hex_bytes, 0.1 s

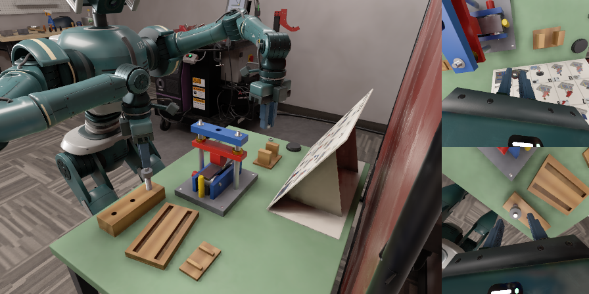R -197 379 619, 0 100 1, 38 1 -93, 50. L 135 319 714, 0 100 0, 80 0 59, 16. Base. Camera 522, 1 49 87, 100 -1 0

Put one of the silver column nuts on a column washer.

8008008008008008008C18057BD7B6803803723FEE800800800
